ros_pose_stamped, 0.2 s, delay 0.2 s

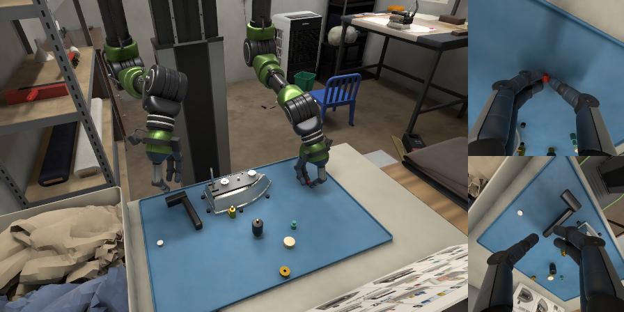R 416 -198 958, -1 -1 -100, -82 58 0, 22, tips 0 -20 146, 12 19 147, -12 19 147. L 426 213 823, -4 -1 -100, 96 29 -4, 7, tips 0 13 146, 12 -13 146, -12 -11 147. Base. Camera 975 -220 1419, -76 26 -59, 36 93 -4
right_pose: {position: {x: 0.4159, y: -0.1981, z: 0.9577}, orientation: {x: 0.461, y: -0.887, z: 0.003, w: 0.005}}
right_gripper: {position: 0.0221}
right_thumb: {thumb_x: 0.0000, thumb_y: -0.0201, thumb_z: 0.1457}
right_index: {index_x: 0.0115, index_y: 0.0190, index_z: 0.1467}
right_middle: {middle_x: -0.0115, middle_y: 0.0191, middle_z: 0.1468}
left_pose: {position: {x: 0.4265, y: 0.2130, z: 0.8226}, orientation: {x: -0.595, y: -0.804, z: 0.015, w: 0.014}}
left_gripper: {position: 0.0073}
left_thumb: {thumb_x: 0.0000, thumb_y: 0.0128, thumb_z: 0.1455}
left_index: {index_x: 0.0115, index_y: -0.0125, index_z: 0.1463}
left_middle: {middle_x: -0.0115, middle_y: -0.0106, middle_z: 0.1470}
base: {forward: 0.0000, left: 0.0000, turn_left: 0.000}

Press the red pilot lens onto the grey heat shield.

right_pose: {position: {x: 0.4160, y: -0.1981, z: 0.9578}, orientation: {x: 0.461, y: -0.887, z: 0.004, w: 0.004}}
right_thumb: {thumb_x: 0.0000, thumb_y: -0.0201, thumb_z: 0.1458}
right_index: {index_x: 0.0115, index_y: 0.0192, index_z: 0.1467}
right_middle: {middle_x: -0.0115, middle_y: 0.0185, middle_z: 0.1466}
left_pose: {position: {x: 0.4261, y: 0.2129, z: 0.8221}, orientation: {x: -0.595, y: -0.804, z: 0.015, w: 0.014}}
left_gripper: {position: 0.0004}
left_thumb: {thumb_x: 0.0000, thumb_y: 0.0054, thumb_z: 0.1431}
left_index: {index_x: 0.0115, index_y: -0.0069, index_z: 0.1450}
left_middle: {middle_x: -0.0115, middle_y: -0.0041, middle_z: 0.1451}
